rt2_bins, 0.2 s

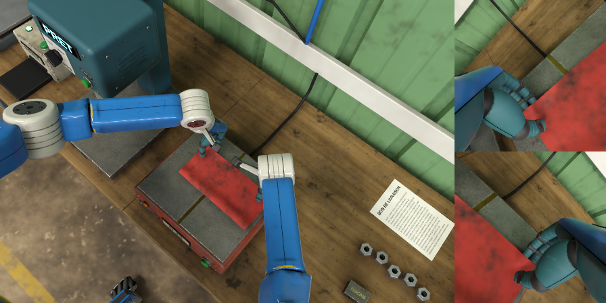R 672 -100 26, -34 0 -94, 94 0 -34, 24, tips 15 27 124, 21 66 125, 4 66 125. L 670 96 22, -34 0 -94, -94 -1 34, 24, tips 15 -27 124, 21 -66 126, 4 -67 125. Base. Camera 305 -215 937, 39 26 -89, 65 -76 6

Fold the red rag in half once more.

0 129 128 130 128 128 128 192 128 128 128 128 128 128 128 128 128 129 128 129 128 128 128 191 128 128 128 128 128 128 128 128 128 128 128 128
